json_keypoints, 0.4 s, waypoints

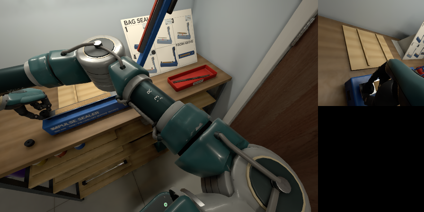R 596 107 98, 0 0 -100, 62 -79 0, 12, tips 14 28 124, 15 67 125, 7 44 65, -9 40 58, -21 40 52. Base. Camera 115 -48 472, 51 -40 -76, -62 -79 0
{"arm": {"points": [595.3, 106.4, 217.7, 585.8, 119.5, 97.7, 605.6, 94.2, 97.7], "thumb": [14.1, 28.5, 123.7], "index": [15.5, 67.3, 125.5], "middle": [6.8, 43.9, 64.9], "ring": [-9.3, 39.9, 57.9], "little": [-21.4, 39.8, 52.3]}, "base": [0.0, 0.0, 0.000]}

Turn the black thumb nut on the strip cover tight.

{"arm": {"points": [596.8, 103.5, 217.8, 579.0, 105.0, 97.8, 614.6, 102.7, 97.8], "thumb": [14.1, 26.0, 123.7], "index": [15.5, 68.2, 125.5], "middle": [6.8, 43.9, 65.1], "ring": [-9.3, 39.5, 58.3], "little": [-21.2, 39.4, 52.7]}, "base": [0.1, -0.1, 0.000]}
